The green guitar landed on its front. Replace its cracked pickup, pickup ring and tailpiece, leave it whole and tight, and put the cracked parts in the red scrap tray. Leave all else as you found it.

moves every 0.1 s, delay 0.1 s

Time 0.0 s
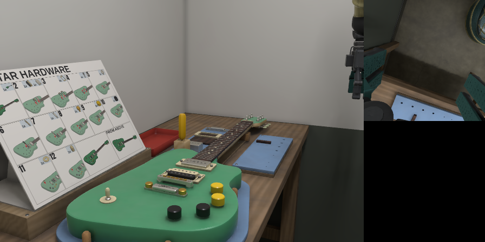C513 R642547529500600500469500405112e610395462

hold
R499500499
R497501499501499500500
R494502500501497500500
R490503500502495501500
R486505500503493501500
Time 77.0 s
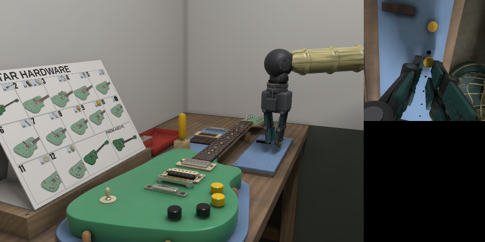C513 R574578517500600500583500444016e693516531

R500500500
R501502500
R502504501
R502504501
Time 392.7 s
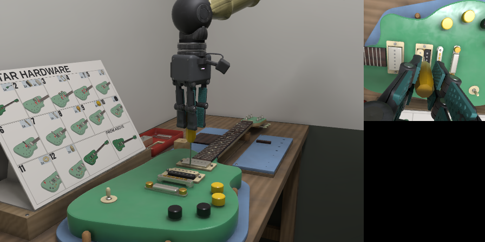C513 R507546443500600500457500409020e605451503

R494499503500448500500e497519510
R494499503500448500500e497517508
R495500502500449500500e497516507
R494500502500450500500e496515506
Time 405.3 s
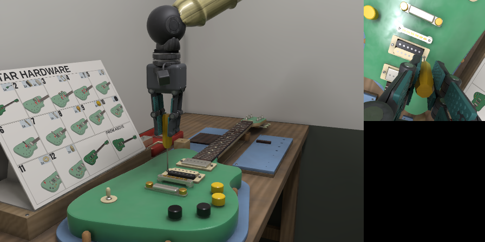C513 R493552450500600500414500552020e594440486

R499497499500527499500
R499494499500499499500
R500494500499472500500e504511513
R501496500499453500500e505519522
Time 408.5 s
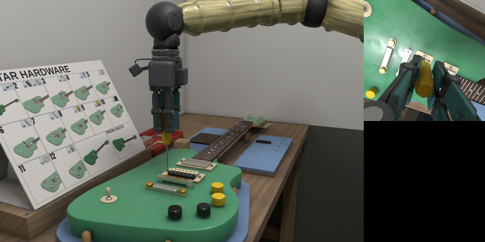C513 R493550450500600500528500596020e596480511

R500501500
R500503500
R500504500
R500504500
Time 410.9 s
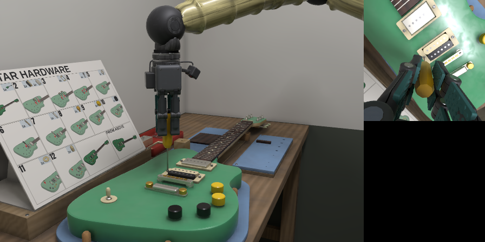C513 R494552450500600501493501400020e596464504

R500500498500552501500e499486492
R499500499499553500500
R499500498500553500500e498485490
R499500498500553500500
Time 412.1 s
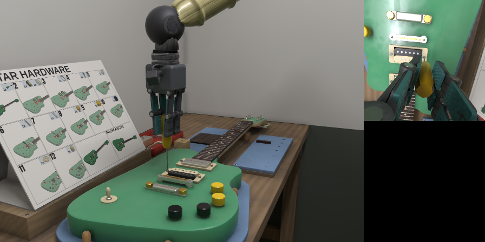C513 R493552450500600500431500572020e594440487

R499492500500503500500e503497499
R499491500500475500500e504510511
R501496500500454500500e504518519
R501500500500446500500e503521520
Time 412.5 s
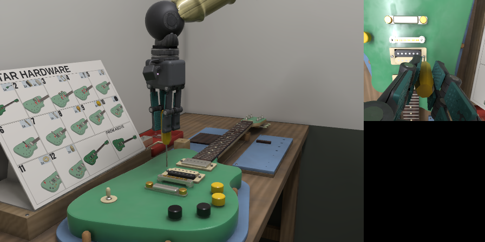C513 R493549450500600500413500549020e595443490

R500501499500445500500e502522519
R501500499500446500500e501522517
R501499499500447500500e501519514
R500500500500447500500e501519513
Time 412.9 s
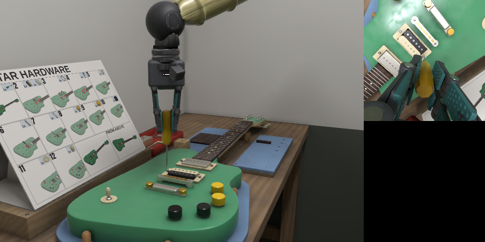C513 R493549450500600500405500469020e596452497

R500501499501447500500
R501500500500448500500e501517511
R502500500500448500500e501519512
R501500501500448500500
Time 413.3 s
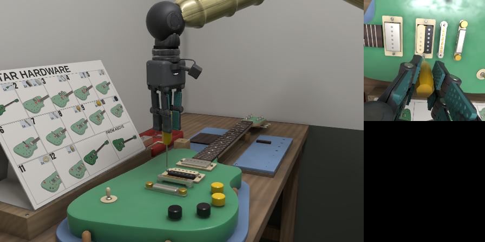C513 R494550450500600500465500406020e597459503

R500500500500448500500e500515508
R499500500500447500500
R500500500500447500500e500515507
R500499501500448500500e500515507
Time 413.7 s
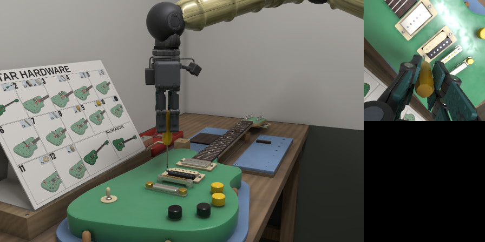C513 R493550450500600500534500406020e597466506

R501500500501449500500
R500500500500449500500e499512505
R500500499500449500500
R499500499500450500500e499513505
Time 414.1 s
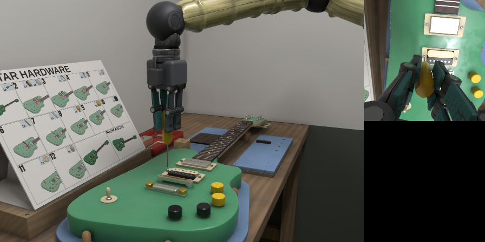C513 R493550450500600500590500457020e597471508

R499499499500450500500
R500501499500450500500e499511504
R499500499500450500500
R499500499500450500500e499511503
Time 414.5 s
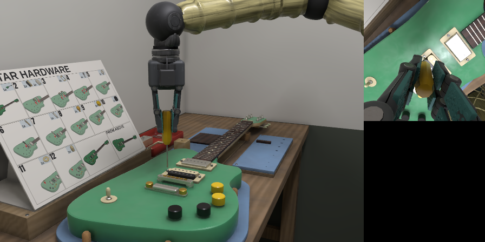C513 R493550450500600500595500531020e596475510

R499499499500449500500
R500500499500449500500e500509503
R500500499500450500500e500510504
R501500499500458500500
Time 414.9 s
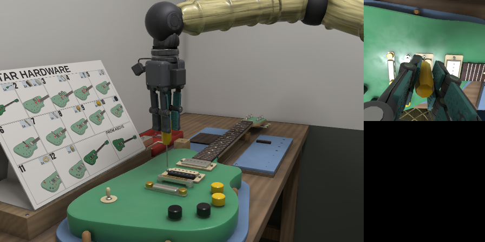C513 R493550450500600500547500588020e596480511

R500500500500477500500
hold
R500499499
hold
R500500499
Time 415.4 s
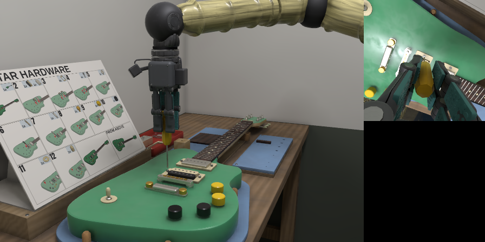C513 R493550450500600500528500596020e596480511

R500502499
R500504499
R500505499
R501504500
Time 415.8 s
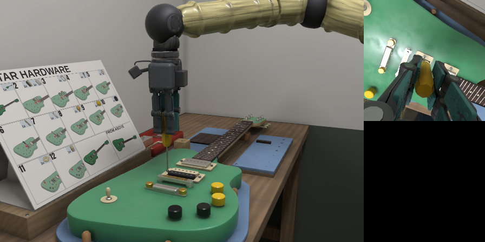C513 R493552450500600500529500596020e595481511

hold
hold
hold
R501500499500521500500e500500500
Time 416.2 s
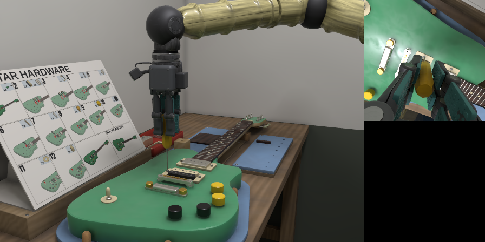C513 R493552450500600500529500596020e596481511

R501500499500542500500
R501500499500550500500e500492497
R500500499500551499500
R500500500499551499500e499493497
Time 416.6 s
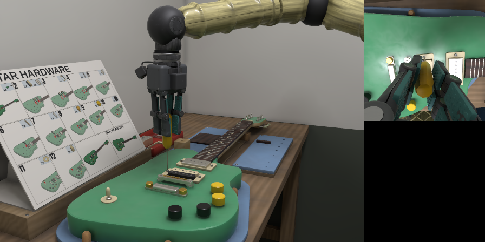C513 R493552450499600500584501555020e596477510

R500500500499551499500
R501500499500551500500e500492497
R501500499500550500500
R501500498500550500500e500490496
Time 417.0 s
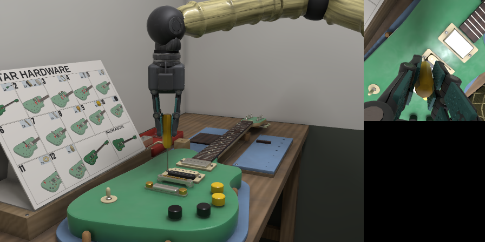C513 R494552450499600500598501481020e596474509

R500500498500551499500
R500500499499551499500e500490496
R501500499499551500500e501492497
R501500498500550500500
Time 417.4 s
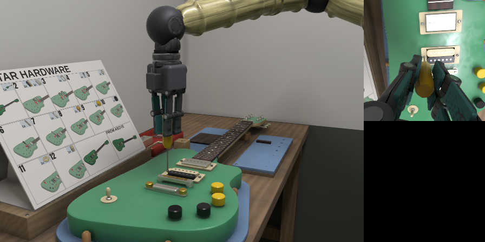C513 R494552450499600501548501413020e596469507

R501500498500550500500e499489494
R500501499499551499500
R499501499499551499500e499489494
R500501498499551500500
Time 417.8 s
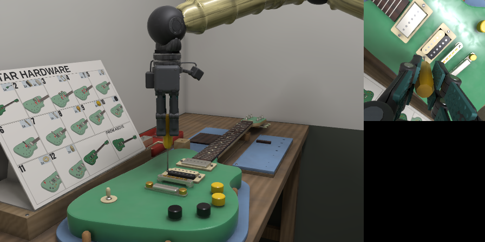C513 R494552450500600501483500401020e596463504

R500501497500551500500e499487493
R500501497500551500500
R500501498499552500500e499486491
R499501499498553500500
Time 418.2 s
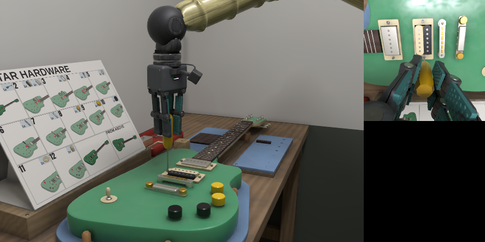C513 R494552449500600501418500442020e596456500

R499500499499553500500e498486489
R497500499499553499500
R498501499499553500500e497483486
R499501499500553501500e498482486
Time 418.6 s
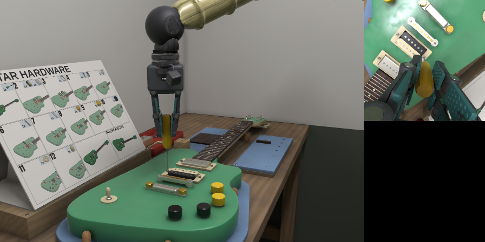C513 R493552450501600500402501519020e595449494

R499501499500554501500e498481484
R498500499500553500500e497481483
R498497499500532500500
R500494499500505501500
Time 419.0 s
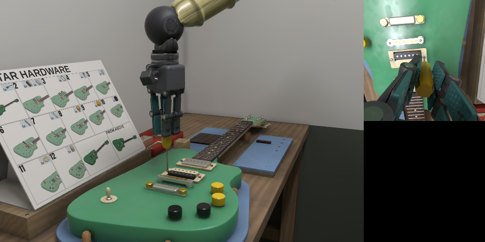C513 R492552450501600500436500577020e593442488

R500492500499477501500
R501494499499455501500e506516518
R501499499500446500500e504522520
R501501500500445500500e502522518
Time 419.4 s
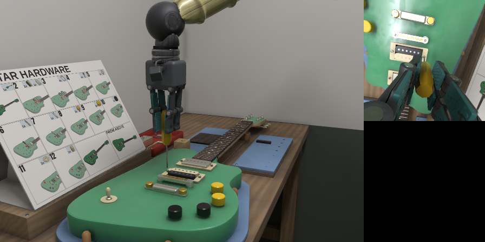C513 R493550449500600500405500532020e595447493

R501500499500446500500e502520516
R501499499500447500500e501519513
R500500500500448500500e501518512
R500500500500448500500e501517511
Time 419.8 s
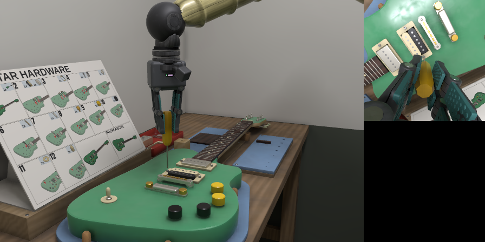C513 R493550449500600500412500453020e596455500

R501500500500447500500e501517511
R501500500500447500500e501516510
R501500500500448500500e501515509
R500500499501448500500e501515508
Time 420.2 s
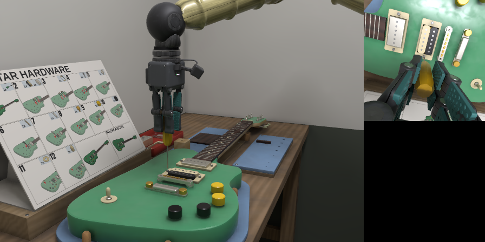C513 R494550450500600500472500404020e597462504

R500500500500447500500
R500500500500447500500e500513506
R500500500500448500500
R500500500500449500500e500513506
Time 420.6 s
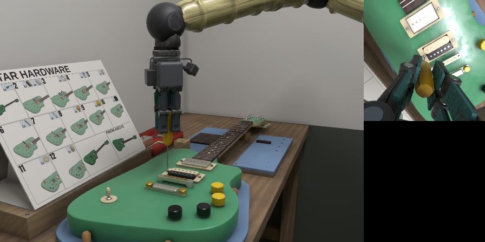C513 R494550450500600500550500413020e597468507

R500499500500449500500
R500500500500449500500e500512505
R499499499500450500500
R499500500500450500500e500511504
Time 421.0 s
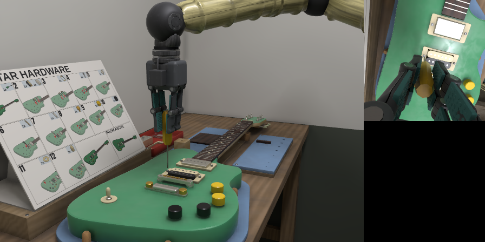C513 R494550450500600500596500472020e596473509

R500499500500450501500
R500500500500450500500e500511504
R499499499500449500500
R498500499500449500500e498511503
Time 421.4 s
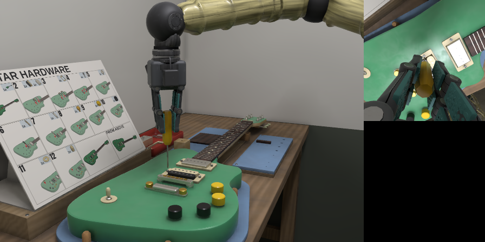C513 R493550450500600500588500547020e596477510

R499499499500450500500
R500500499500450500500e499508502
R499499498500456500500
R499500499500476500500
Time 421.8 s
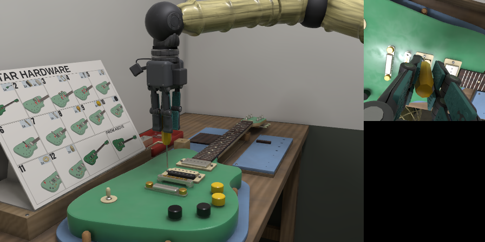C513 R493550450500600500535500594020e595481511

R501499499500493501500
hold
R500499500500500500500
hold
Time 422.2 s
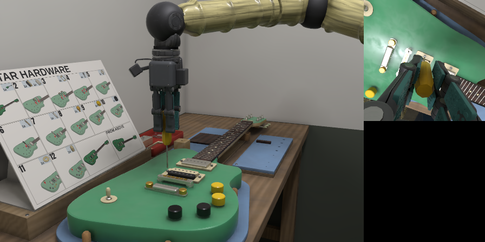C513 R493550450500600500528501596020e596481511

hold
hold
R501502500
R502505500e500506502
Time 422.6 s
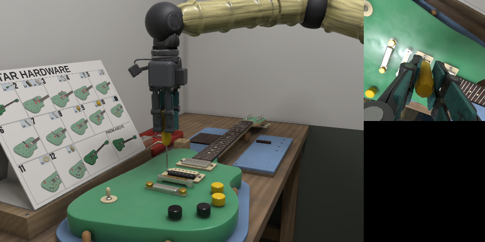C513 R493550450500600500528500596020e596481511

R501506500
R501504499
R501502499
hold
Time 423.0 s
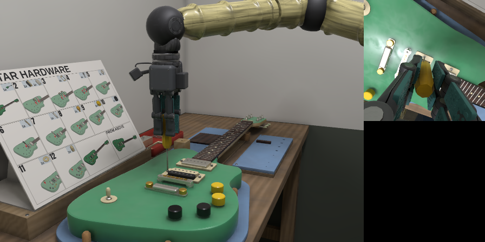C513 R493552450499600500528500596020e596482512

hold
R500501499500522499500
R500502500500544499500e498494497
R499502500500551499500
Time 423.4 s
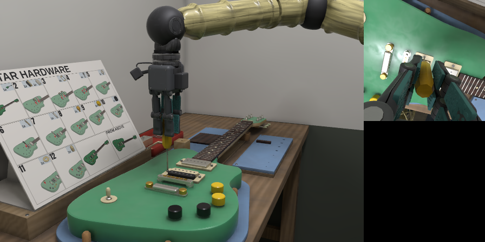C513 R493552450499600500558500582020e596481511

R501502500500550500500e500494498
R501501500500550500500
R501501500500550500500e501492498
R501501499500551500500
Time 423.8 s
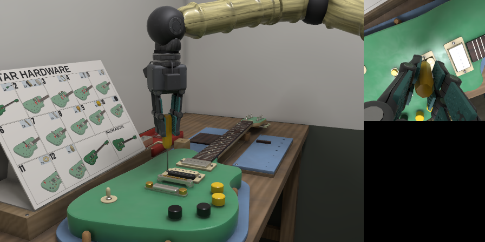C513 R493552450499600500598501520020e596477510

R501501499500550500500e501491497
R500502499500550499500
R500502500499550499500e499492496
R501502498500550500500
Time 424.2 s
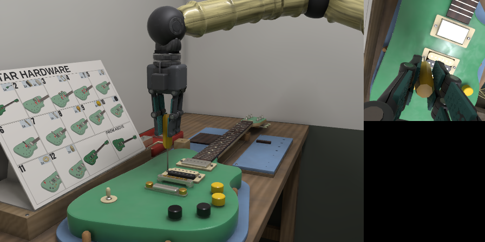C513 R494552450500600500584500446020e596473509

R501502498500551500500e500491496
R500502498500552500500
R499501499499552499500e499490495
R499501499499552499500
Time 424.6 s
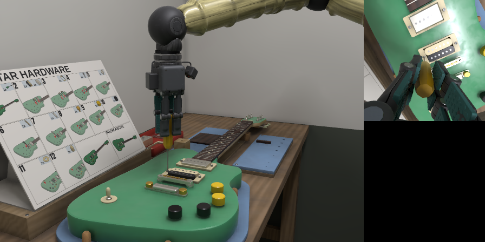C513 R494552450500600501521501402020e596468506

R500501499499552500500e499489494
R501502498500553501500e500489495
R500501498500553500500
R499501499499552500500e498486491
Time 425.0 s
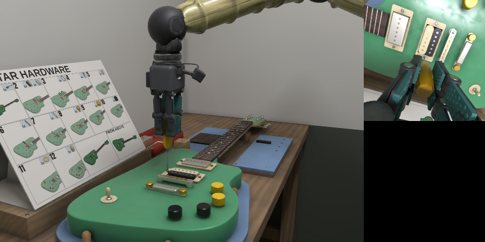C513 R494552450499600501445500417020e596461503

R498501499499552499500e498487491
R499501499500552500500e498486491
R499501499500552500500
R499502499500552500500e498484488
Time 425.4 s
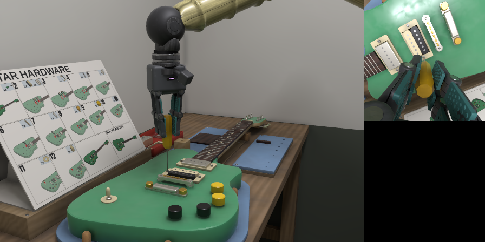C513 R493552450500600500402500481020e595455499

R499502500500553500500e498484488
R500501500500554501500e498482486
R499501500500555500500e498481484
R499502500500554500500e494471472
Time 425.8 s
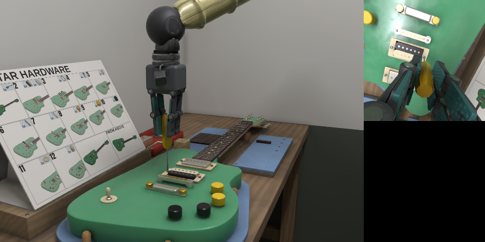C513 R493552450500600499419500558020e595447493

R499501499501542500500
R500500499501521500500e496481480
R500498499501505500500
R500497500500499500500
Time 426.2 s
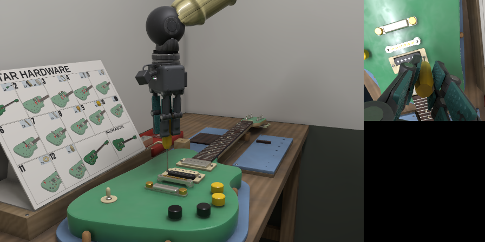C513 R493552450500600500446500584020e594438484

R500500500500500500500
R500500500
hold
hold
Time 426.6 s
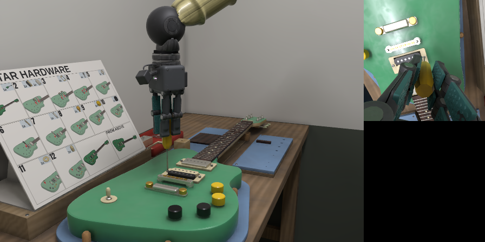C513 R493552450500600500446500584020e594438484

hold
R500500501500496500500e499497496
R499499500501492500500e498493491
R499497500501492500500
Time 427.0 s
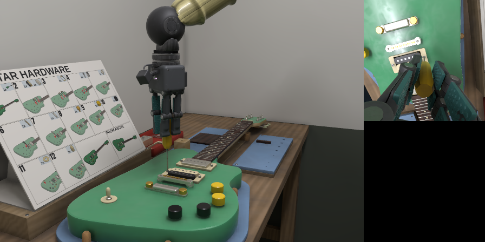C513 R493552450500600499441501581020e594437483

R500494500501494500500
hold
R501495500501499501500
hold
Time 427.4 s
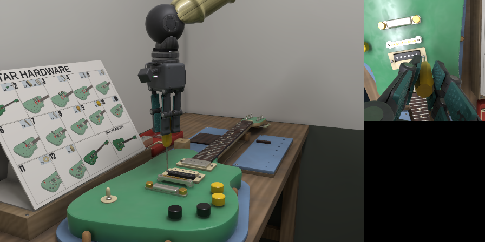C513 R493551450500600500437500577020e594437483

hold
hold
R500500500
hold
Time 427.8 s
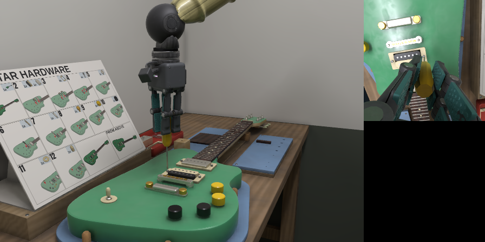C513 R493551450500600500436500577020e594437483

hold
hold
R500500500500499500500
hold
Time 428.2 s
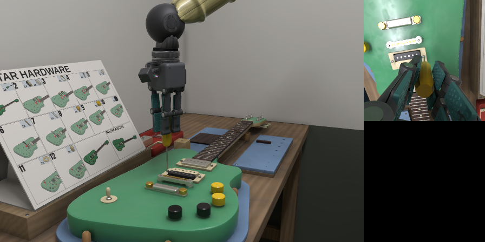C513 R493551450500600500436500577020e594437483

hold
R500493502
R501486508500499500500
R504485521500491500500
